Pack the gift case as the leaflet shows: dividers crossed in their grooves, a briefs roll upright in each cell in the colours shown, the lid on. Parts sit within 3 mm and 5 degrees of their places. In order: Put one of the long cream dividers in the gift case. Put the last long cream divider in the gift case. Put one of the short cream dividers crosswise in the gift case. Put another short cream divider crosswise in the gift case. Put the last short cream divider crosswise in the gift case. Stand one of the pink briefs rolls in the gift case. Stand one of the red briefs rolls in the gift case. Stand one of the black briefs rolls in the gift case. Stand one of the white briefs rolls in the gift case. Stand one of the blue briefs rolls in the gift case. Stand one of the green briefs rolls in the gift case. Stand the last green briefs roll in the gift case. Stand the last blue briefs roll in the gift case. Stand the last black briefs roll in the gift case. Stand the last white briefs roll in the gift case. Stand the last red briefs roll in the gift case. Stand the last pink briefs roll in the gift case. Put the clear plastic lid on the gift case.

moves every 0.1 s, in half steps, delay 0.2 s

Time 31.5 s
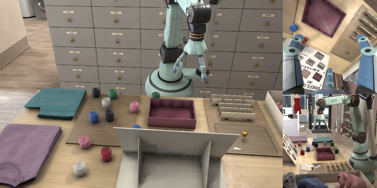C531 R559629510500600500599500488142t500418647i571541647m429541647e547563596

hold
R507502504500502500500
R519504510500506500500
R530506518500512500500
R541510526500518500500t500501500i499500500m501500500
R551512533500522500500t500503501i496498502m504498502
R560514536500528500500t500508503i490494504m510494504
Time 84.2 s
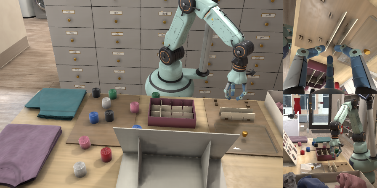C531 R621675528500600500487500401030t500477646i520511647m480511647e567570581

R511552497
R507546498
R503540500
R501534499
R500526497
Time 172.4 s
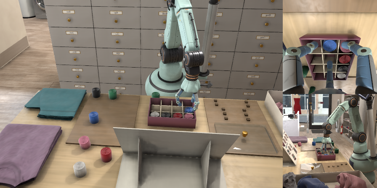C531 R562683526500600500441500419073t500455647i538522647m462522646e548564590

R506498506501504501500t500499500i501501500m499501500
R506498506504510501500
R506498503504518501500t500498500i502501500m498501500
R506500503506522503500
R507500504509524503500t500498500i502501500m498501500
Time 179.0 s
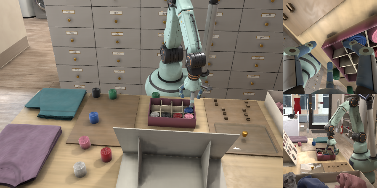C531 R567686541502598517408509461081t500452647i542524647m458524646e549564591

R500490500
R500478500i500501500
R499468501i499499500
R490472504
R480480506
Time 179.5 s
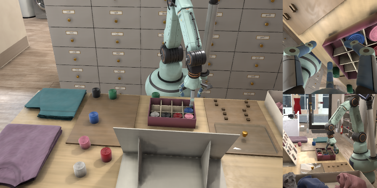C531 R567682541502598517408509461082t500452647i543525647m458524646e548563594

R463484509499498501500
R448484513499494501500i499499500
R432486518497492500500
R418488521497490500500m501500501
R411488525496488501500t500504500i495497499m505497500
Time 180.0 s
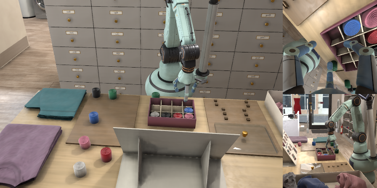C531 R555677545502599516410508458081t500452647i542524647m458524646e546561602

R406490528496484501500t500503500i497499500m502498500
R404494530496482501500t500504500i495498500m504497500
R403496528494484503500t500501500i499500500m500499500
R403498528494482503500t500504499i495497499m505497499
R406500528494482503500t500501500i500499500m501500500
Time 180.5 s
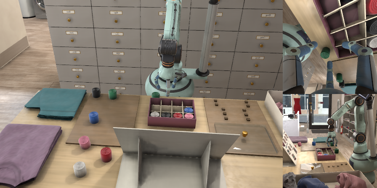C531 R527675553500599510417506444072t500455647i538522647m462521646e548560611

R404500530496482501500t500504500i495497500m505498500
R401500530496482501500t500500501i500500501m500500501
R401500530494482503500t500501500
R401500530494482503500m498501500
R403500528496482501500i501501500
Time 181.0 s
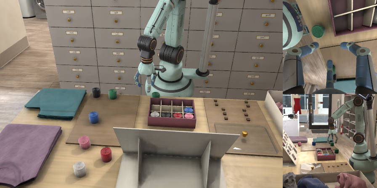C531 R501675561500600504428503431067t500458647i536521647m464520647e550560608

R403500525497484500500
R401500527497486500500
R401502530496488501500
R406504531497490503500
R411508528499494501500
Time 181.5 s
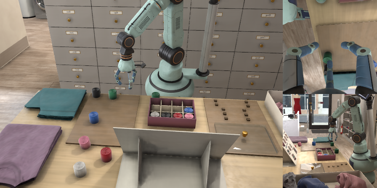C531 R477675568501600500437501422068t500458646i536521647m463521646e540562599

R424518521
R441528515501498501500
R469540509
R493550504
R501550501
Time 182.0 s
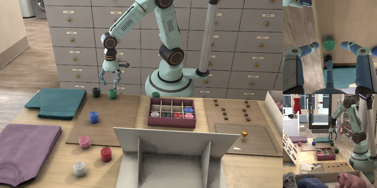C531 R460682573501600500440500420068t500458646i536521647m463521646e526566594

R500542500
R500530500
R500520500
R500510500
hold
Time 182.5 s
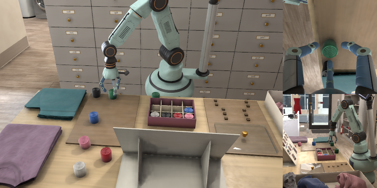C531 R460691573500600500440500420068t500458646i536521647m463521646e520568592

hold
Rt500505500i495497499m504498500
hold
Rt500505500m504498500
Rt500505500i496498500m504498500
Rt500505500i496498500m504498500
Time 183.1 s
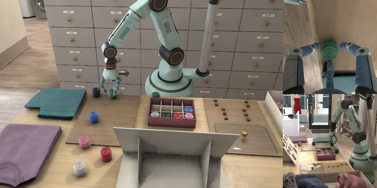C531 R460691573500600500440500420060t500463646i532519646m467519647e520568592

Rt500505500m504498500
Rt500505500i497498500m504498500
Rt500505500i497498500m504498500
Rt500505500i497498500m504497500
Rt500505500i497498500m504497500
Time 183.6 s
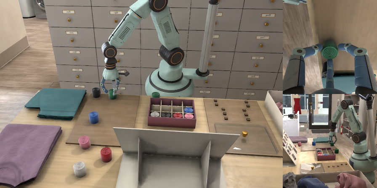C531 R460691573500600500440500420047t500470647i528516646m472516646e520568592

Rt500499500i501500500m501499500
Rt500503499i496498499m504498499
Rt500507497i492495497m508495497
Rt500510497i488493496m511494496
Rt500509497
R500498500i490494496
R501488499
R501474499
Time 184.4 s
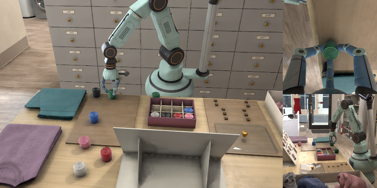C531 R460691573500600500440500420042t500473646i526515646m474515646e520568592

R500458500
R501444499
R514436491500498500500
R534438483500496500500
R560454469500494500500
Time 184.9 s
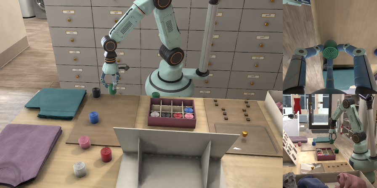C531 R461679572500600500441500420042t500473646i526515646m474515646e528565595

R580474461500492500500
R590484456501492499500
R590490453500490497500
R587492453499490499500
R587494453499490499500
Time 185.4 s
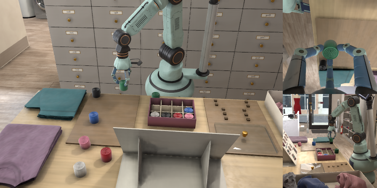C531 R482671562499600501447500415042t500473646i526515646m474515646e544561601

R590494453499488499500
R590494453499488499500
R591496452500490497500i491493497
R591498452500490497500
R591500452500490497500
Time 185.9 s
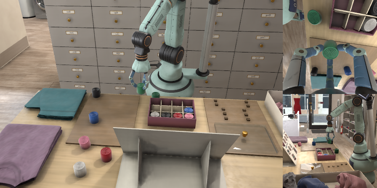C531 R509669548499600501456500410042t500473646i526515646m475515646e550560609

R591502452497490497500
R588502452497492497500
R586504452500494497500
R577508455500496497500
R567510459
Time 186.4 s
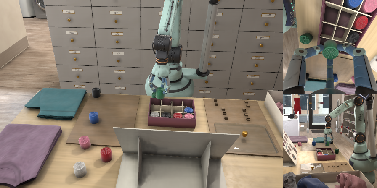C531 R531669536499600501463500407042t500473646i526515646m475515646e547560608

R559514465
R552516472
R539522480
R527526487
R514528494
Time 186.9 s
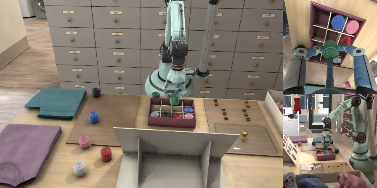C531 R546674527499600500463500407042t500473646i526515646m475515646e546562600

R504526499
R500526500
R499528501
R499528501
R500526500
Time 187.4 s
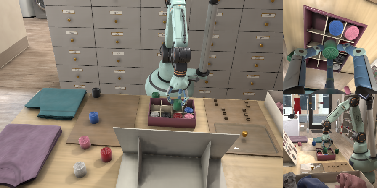C531 R547681527500600500463500407042t500473646i526515646m475515646e546563594

R501524499
R500522500
R500516500
R500512500
R500510500
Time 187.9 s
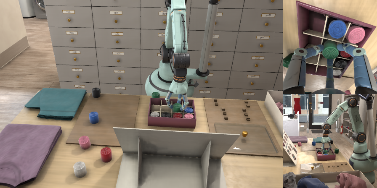C531 R547687527500600500463500407042t500473646i526515646m475515646e546564590

R500508500
hold
hold
hold
hold
R501500501i489494496m509493496
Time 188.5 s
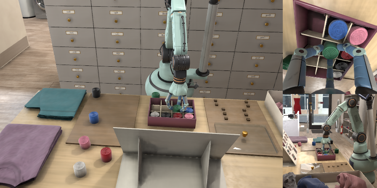C531 R547689527500600500463500407042t500473646i526515646m475515646e546565589

hold
Rt500506498i492496497m507495497
Rt500502499i498498499m503499499
Rt500499500i501500500m500501500
Rt500497500i503501500m498502500
Rt500495500i504502500m496503500
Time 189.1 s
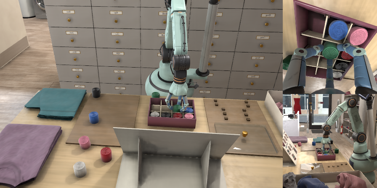C531 R548689527500600500463500407043t500472646i527515646m474515646e546565589

Rt500491500i507504500m493504500
Rt500493500i504502500m495502500
Rt500496500i501501500
Rt500496500i503502500m496502500
R500496500
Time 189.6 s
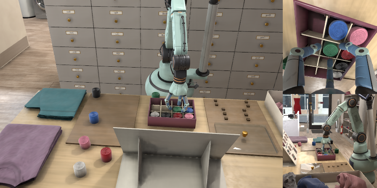C531 R548689527500600500463500407059t500463647i533519646m468518646e546565589

R500490500t500494500i505503500m495503500
R499482501t500494500i505503500m495503500
R499480501
R500486500
hold
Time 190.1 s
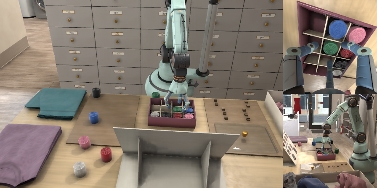C531 R547685527500600500463500407073t500455647i538522646m462522646e546564592

hold
hold
R503494500
R508490500501502501500t500498500i502501500m498501500
R518492501504508504500
R527498501510512507500t500497500i503502500m497502500
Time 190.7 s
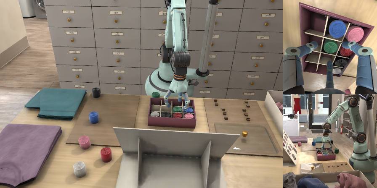C531 R548684527500600500463500407074t500455647i539522646m461522646e546564592

R530502501511516508500
R528502500511516508500
R525500500511514505500t500499500
R521500501510512504500
R518504501506508503500
